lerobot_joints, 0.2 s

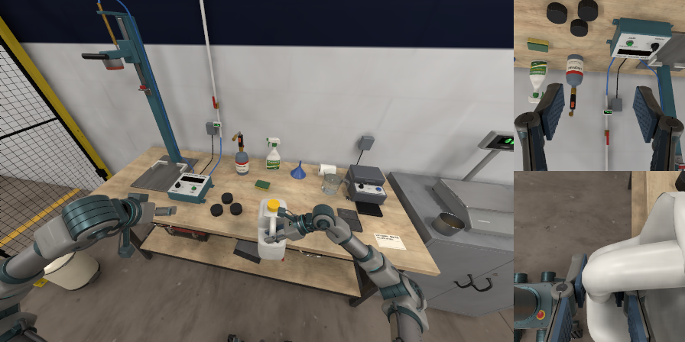R joints 60 36 -46 115 -86 74 -21, 435 -11 1116, 1 76 -64, 100 -2 0, 23. L joints 117 79 -71 131 -90 95 -130, 401 336 1284, 67 0 -74, 2 100 2, 66. Torso joints 405. Base. Camera 84 7 1720, 77 6 -63, 8 -100 0
{"right_j1.pos": 60.5, "right_j2.pos": 35.9, "right_j3.pos": -46.5, "right_j4.pos": 114.7, "right_j5.pos": -86.1, "right_j6.pos": 74.4, "right_j7.pos": -21.1, "right_grip.pos": 23, "left_j1.pos": 117.2, "left_j2.pos": 79.0, "left_j3.pos": -71.1, "left_j4.pos": 131.2, "left_j5.pos": -90.3, "left_j6.pos": 94.5, "left_j7.pos": -129.7, "left_grip.pos": 69, "t1.pos": 405.1, "forward.pos": 0.0, "left.pos": 0.0, "turn_left.pos": 0.0}

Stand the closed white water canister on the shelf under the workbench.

{"right_j1.pos": 60.8, "right_j2.pos": 35.9, "right_j3.pos": -46.5, "right_j4.pos": 115.1, "right_j5.pos": -86.8, "right_j6.pos": 74.2, "right_j7.pos": -21.3, "right_grip.pos": 0, "left_j1.pos": 117.1, "left_j2.pos": 79.3, "left_j3.pos": -71.1, "left_j4.pos": 131.1, "left_j5.pos": -90.4, "left_j6.pos": 94.3, "left_j7.pos": -130.0, "left_grip.pos": 69, "t1.pos": 405.3, "forward.pos": -52.1, "left.pos": -18.4, "turn_left.pos": -1.2}
